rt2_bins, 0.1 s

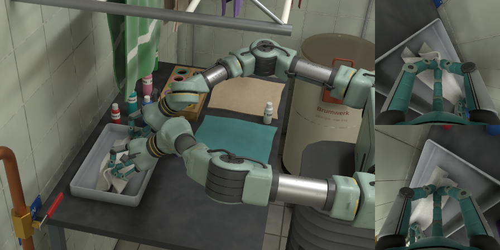R 752 -121 66, 66 0 -75, -75 1 -66, 0, tips 0 -12 144, 5 5 141, -5 2 141. L 755 50 67, 77 0 -64, 64 0 77, 4, tips 0 13 144, 8 -3 142, -8 -3 142. Base. Camera 314 1123 1027, 18 -80 -57, -97 -23 3

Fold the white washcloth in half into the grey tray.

0 130 128 132 127 120 128 218 128 128 128 128 128 128 128 128 128 131 128 132 128 125 128 219 128 128 128 128 128 128 128 128 128 128 128 128
